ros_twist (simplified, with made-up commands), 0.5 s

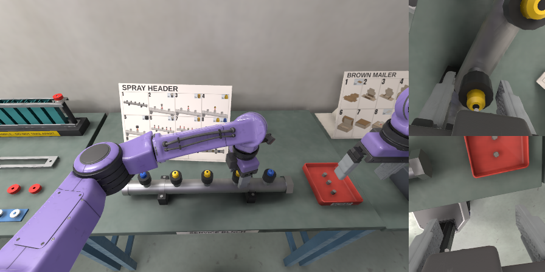R 393 -396 221, 0 0 -100, 0 -100 0, 94. L 458 -109 103, 0 0 -100, 95 30 0, 54. Base. Head 0 46. Camera 131 0 623, 70 0 -72, 0 -100 0

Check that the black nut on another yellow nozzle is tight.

right_twist: {linear: {x: 0.000, y: 0.000, z: 0.000}, angular: {x: 0.00, y: 0.00, z: 0.00}}
right_gripper: {position: 0.094}
left_twist: {linear: {x: -0.001, y: -0.001, z: 0.074}, angular: {x: 0.00, y: 0.00, z: 0.33}}
left_gripper: {position: 0.054}
cmd_vel: {linear: {x: 0.000, y: 0.000}, angular: {z: 0.000}}
head: {pan: 0.00, tilt: 0.00}
